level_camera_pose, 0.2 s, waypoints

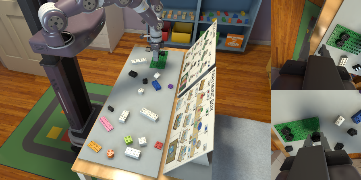R 80 790 1081, 1 100 -1, -23 -1 -97, 30. L 98 789 1308, 0 100 0, -6 0 -100, 39. Base. Camera 873, -4 70 71, 100 6 0
R520697520501600499477499403030 L525697577500600500494500400039 B500500500

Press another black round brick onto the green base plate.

R520697520501600499478499402020 L525697577499600500494500400039 B498537500
